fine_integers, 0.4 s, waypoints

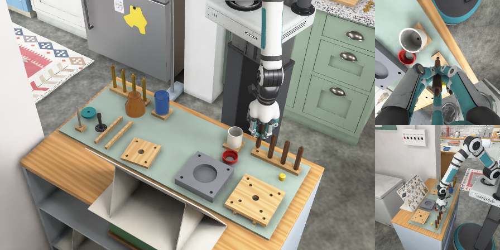R 357 369 129, 0 0 -100, -24 97 0, 11, tips 0 -13 145, 11 -4 147, 8 11 146, -9 12 146, -14 -5 147. Base. Camera 1360 1018 1333, -50 -50 -71, -72 69 2
35728,36863,12867,-3743,31169,-32,1146,0,-1266,14549,1141,-363,14704,791,1094,14627,-860,1234,14638,-1362,-463,14689,0,0,0

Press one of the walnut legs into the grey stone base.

38766,35811,15981,-3741,31174,-36,1468,0,764,13157,-2098,827,12058,-1198,-1512,12081,989,-1521,12188,1790,773,12142,8,-4,0
